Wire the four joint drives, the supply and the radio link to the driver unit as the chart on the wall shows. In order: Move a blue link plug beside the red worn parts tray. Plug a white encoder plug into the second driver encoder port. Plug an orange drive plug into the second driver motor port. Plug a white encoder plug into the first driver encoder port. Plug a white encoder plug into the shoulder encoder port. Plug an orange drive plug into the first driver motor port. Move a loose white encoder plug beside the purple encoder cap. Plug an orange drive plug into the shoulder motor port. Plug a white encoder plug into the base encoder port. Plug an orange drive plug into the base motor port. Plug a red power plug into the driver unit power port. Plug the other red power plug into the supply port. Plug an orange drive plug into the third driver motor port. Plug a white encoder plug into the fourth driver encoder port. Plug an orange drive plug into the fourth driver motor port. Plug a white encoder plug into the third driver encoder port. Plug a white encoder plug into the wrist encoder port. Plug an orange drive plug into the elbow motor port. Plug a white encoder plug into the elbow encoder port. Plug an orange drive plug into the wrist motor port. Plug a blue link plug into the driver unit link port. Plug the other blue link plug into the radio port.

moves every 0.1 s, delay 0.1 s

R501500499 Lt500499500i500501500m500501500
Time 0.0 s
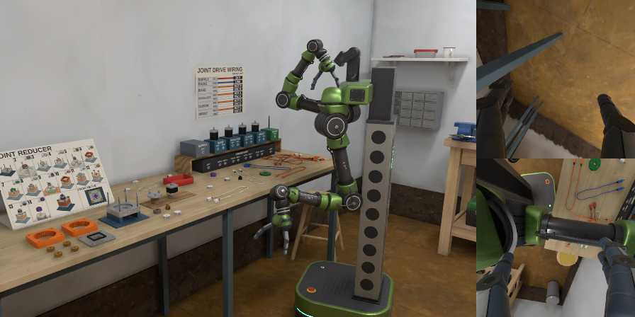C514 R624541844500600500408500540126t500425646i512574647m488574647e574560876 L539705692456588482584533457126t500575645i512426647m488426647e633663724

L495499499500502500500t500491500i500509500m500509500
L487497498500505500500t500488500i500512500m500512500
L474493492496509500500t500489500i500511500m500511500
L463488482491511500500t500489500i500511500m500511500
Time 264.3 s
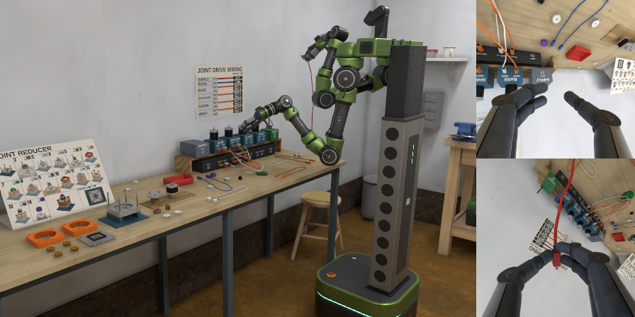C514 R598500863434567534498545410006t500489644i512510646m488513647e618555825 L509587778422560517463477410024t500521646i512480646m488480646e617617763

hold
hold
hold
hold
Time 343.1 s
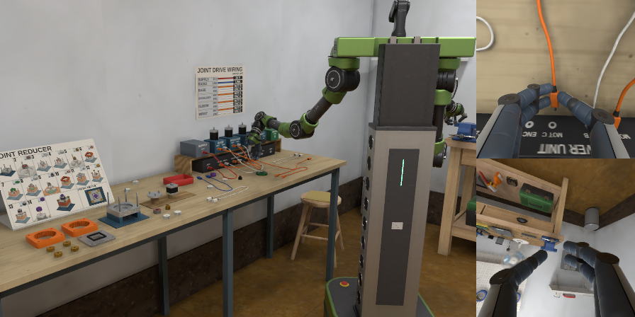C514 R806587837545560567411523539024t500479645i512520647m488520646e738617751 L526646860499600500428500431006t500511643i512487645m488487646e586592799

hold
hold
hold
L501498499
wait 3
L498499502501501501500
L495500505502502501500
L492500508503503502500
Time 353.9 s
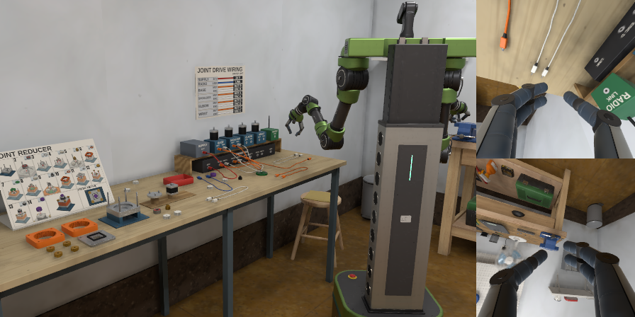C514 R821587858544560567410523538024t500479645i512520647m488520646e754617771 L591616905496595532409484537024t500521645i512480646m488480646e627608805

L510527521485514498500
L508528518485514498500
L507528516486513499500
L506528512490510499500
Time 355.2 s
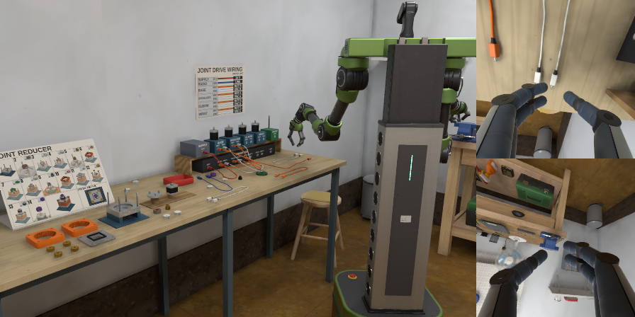C514 R821587858544560567410523538024t500479645i512520647m488520646e754617771 L596636915503600504423500563024t500521645i512480646m488480646e626599820

L498528494500513500500
L499528495500510500500
L500524497501506500500
L500518498
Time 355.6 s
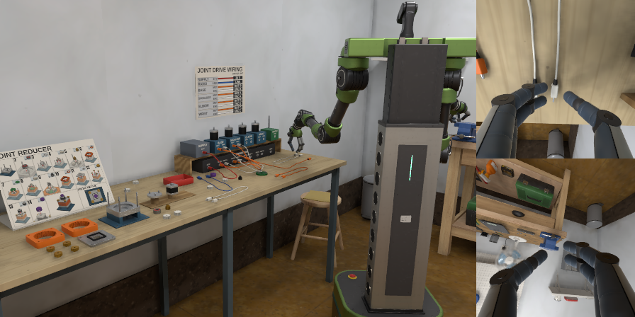C514 R821587858544560567410523538024t500479645i512520647m488520646e754617771 L596645914504600503431500572024t500521645i512480646m488480646e625602816

L500512499
L500507499
hold
L500501499
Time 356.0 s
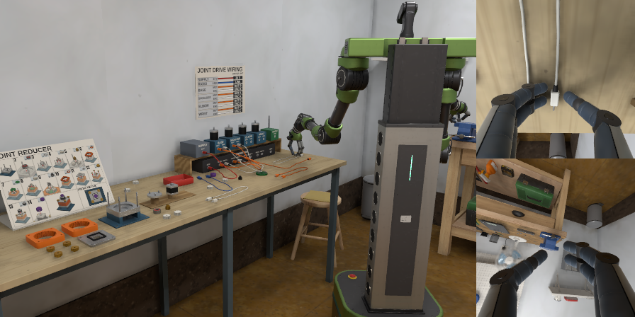C514 R821587858544560567410523538024t500479645i512520647m488520646e754617771 L596650913504600504433500574024t500521645i512480646m488480646e625603814

L500501499
Li500500501
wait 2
Lt500496500i500504500m500504500
hold
Lt500496500i500504500m500504500
Lt500496500i500504500m500504500
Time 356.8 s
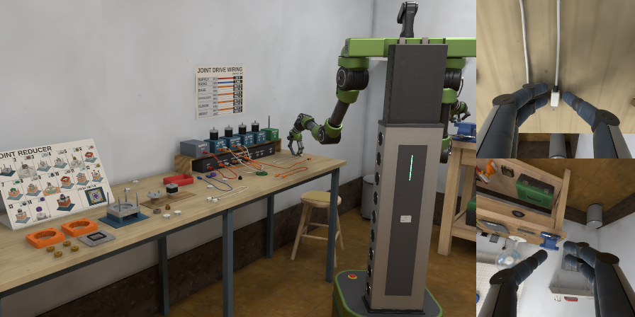C514 R822587858544560567410523538024t500479645i512520647m488520646e754617771 L596650913504600504433500574019t500518645i512481646m488482646e626603815

Lt500496500i500504500m500504500
Lt500496500m500504500
Lt500496500i500504500m500504500
Lt500498500i500504500m500502500
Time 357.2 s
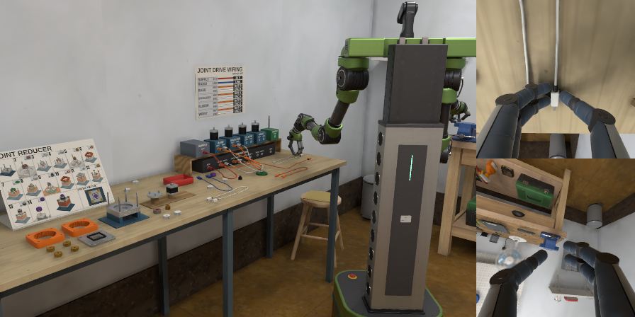C514 R822587858544560567410523538024t500479645i512520647m488520646e754617771 L596650913504600504433500574012t500514645i512485646m488486646e625603815

Lt500501500i500504500m500499500
Li500504501
Lt500498499i500501500m500502499
Lt500493498i500502499m500505499
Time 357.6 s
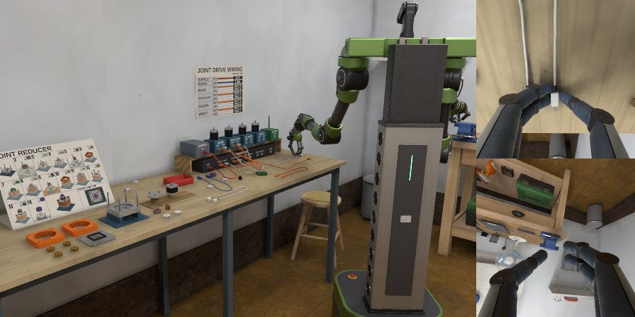C514 R822587858544560567410523538024t500479645i512520647m488520646e754617771 L596650913504600504433500574010t500514645i512488646m488486647e626603814

Lt500490497i500504498m500508498
Lt500492497i500505498m500507498
hold
hold
L500496499t500490496i500509497m500510496
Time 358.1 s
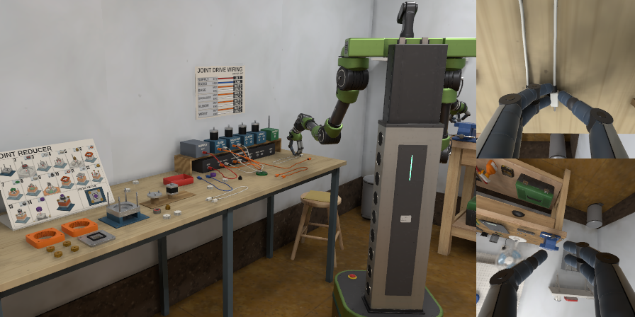C514 R822587858544560567410523538024t500479645i512520647m488520646e754617771 L596651913504600504433500574007t500512645i512488646m488487647e625603814

L500490499t500487494i500510496m500512495
L500478499t500486494
L500467499
L500455499502497500500
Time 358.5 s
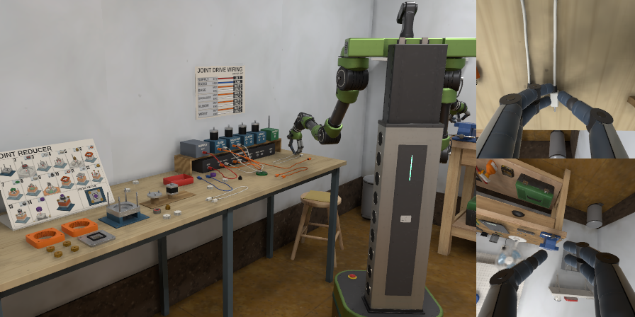C514 R821587858544560567410523538024t500479645i512520647m488520646e754617771 L596648913504600504433500574006t500511645i512488646m488487646e625603815

L501447499505495500500
L503442499507494499500
L504440498508493499500
L506439499508493499500
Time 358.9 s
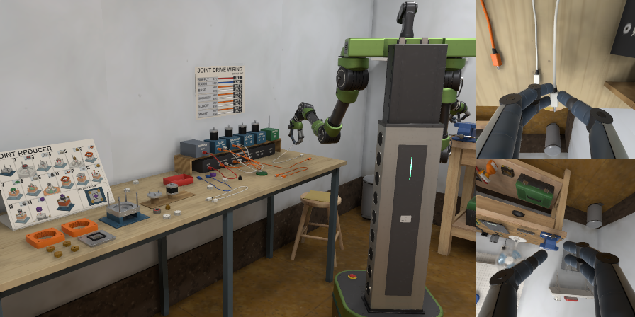C514 R821587858544560567410523538024t500479645i512520647m488520646e754617771 L596630913504599509429496570006t500511645i512488646m488487647e625602816

L509438500508493499500
L511438501508494498500
L512438501509494498500
L513439502509494498500
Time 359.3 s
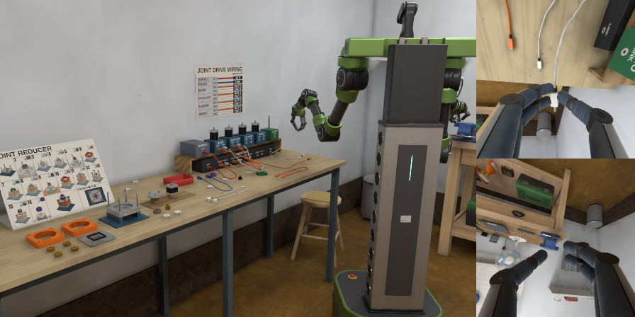C514 R821587858544560567410523538024t500479645i512520647m488520646e754617771 L599607914504598520423490563006t500511645i512488646m488487647e626599819

L513438502509494498500
L513438502509495498500
L513439502509495498500
L512439502510495498500
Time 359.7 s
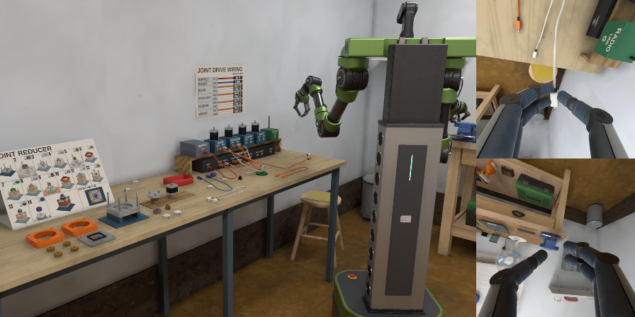C514 R821587858544560567410523538024t500479645i512520647m488520646e754617771 L603585915505595532419485556006t500511645i512488646m488487647e626594826

L511439501510494498500
L510438500510494497500
L508438500510494497500
L506438499510494497500
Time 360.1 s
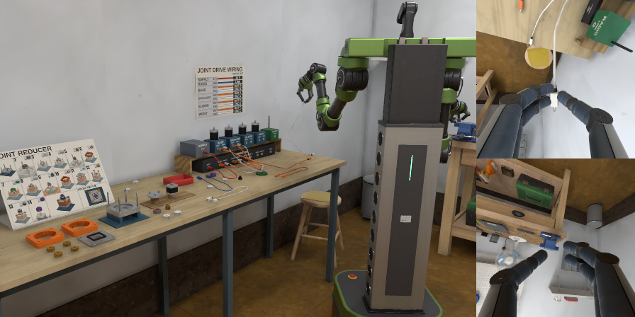C514 R821587858544560567410523538024t500479645i512520647m488520646e754617771 L608563916504590544414481548006t500511645i512488646m488487647e627586834

L504439498510494498500
L502439497510494498500
L500439497509494499500
L499439497508494499500
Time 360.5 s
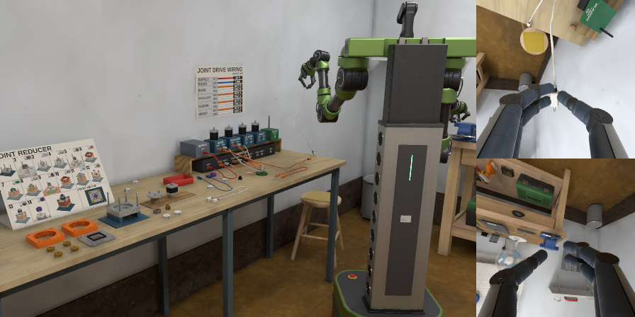C514 R821587858544560567410523538024t500479645i512520647m488520646e754617771 L609541917503583555410478538006t500511645i512488646m488487647e628576842

L499439498508495499500
L497440499508495499500
L495442500507494499500
L492449501505493499500
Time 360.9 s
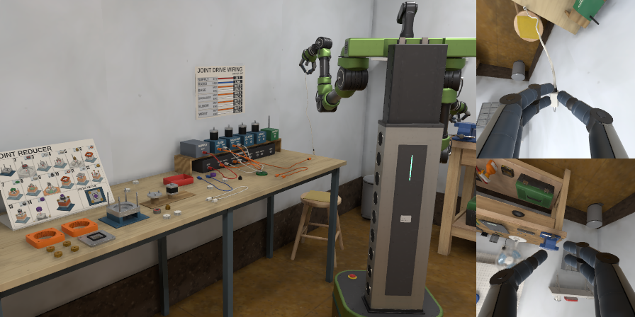C514 R822587858544560567410523538024t500479645i512520647m488520646e754617771 L609519917500577564408476530006t500511645i512488646m488487646e628561850

L491458502503493499500
L493471502502494499500
L496482500502494499500
L498498499502494499500
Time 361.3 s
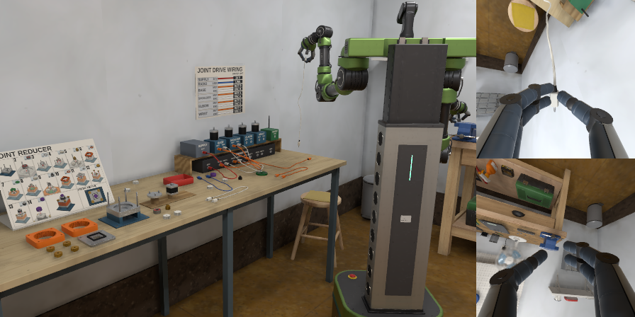C514 R822587858544560567410523538024t500479645i512520647m488520646e754617771 L606503918496574567405476521006t500511645i512488646m488487647e627548854

L498511500500494499500
L495526502498494499500
L492536503495493498500
L491546500495493498500
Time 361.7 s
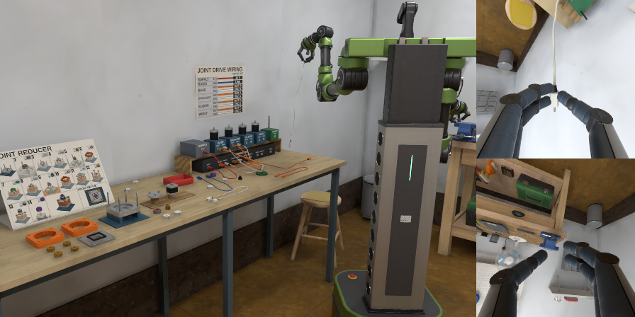C514 R822587858544560567410523538024t500479645i512520647m488520646e754617771 L605505918492574567404477514006t500511645i512488646m488487647e629550854

L492552495495493499500
L495554485497493499500
L499554477499493499500
L501552471499493499500
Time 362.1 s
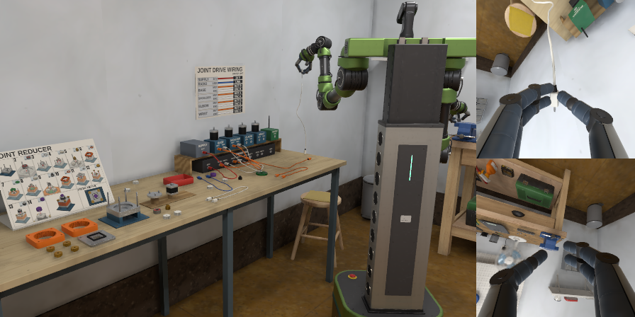C514 R821587858544560567410523538024t500479645i512520647m488520646e754617771 L602523917488578561402480506006t500511645i512488646m488487647e629563849

L501551469499494499500
L499550468498494498500
L498550467497494498500
L497550467497493498500
